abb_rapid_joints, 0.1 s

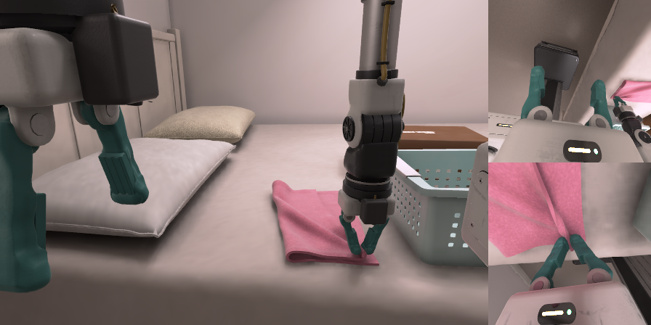R joints 59 41 0 139 16 0 6, 187 -383 29, 0 0 -100, -99 -16 0, 3. L joints -34 23 0 104 0 53 34, 399 -52 238, 0 0 -100, 0 -100 0, 72. Torso joints 527. Camera 282 81 312, 19 -94 -29, -98 -19 -4
T_ROB_R: MoveAbsJ [58.7,41.4,0.4,138.6,16.4,-0.3,6.3], vmax, fine, tool0;
T_ROB_R: g_MoveTo 3.5;
T_ROB_L: MoveAbsJ [-33.9,23.2,0.3,103.7,-0.2,53.2,34.3], vmax, fine, tool0;
T_ROB_L: g_MoveTo 72.0;
Set_torso [527.2];

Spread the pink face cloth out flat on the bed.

T_ROB_R: MoveAbsJ [58.6,41.4,0.3,138.6,16.4,-0.3,6.3], vmax, fine, tool0;
T_ROB_R: g_MoveTo 28.7;
